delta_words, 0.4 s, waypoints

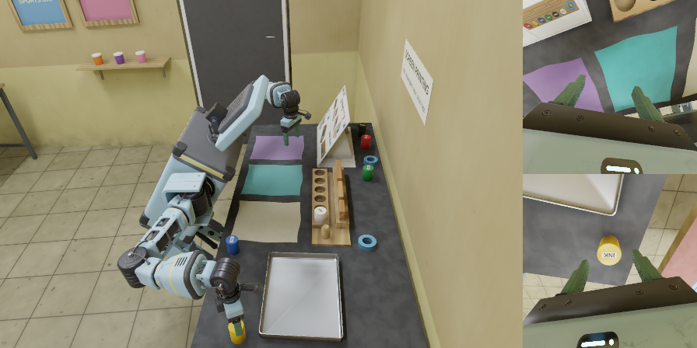R -166 1012 674, 0 100 0, 30 0 -95, 75. L 68 932 1587, 0 100 0, -60 0 -80, 84. Base. Camera 1112, -5 58 81, 100 9 0

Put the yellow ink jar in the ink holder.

R left 6 down 55 away 3 tipaway 0
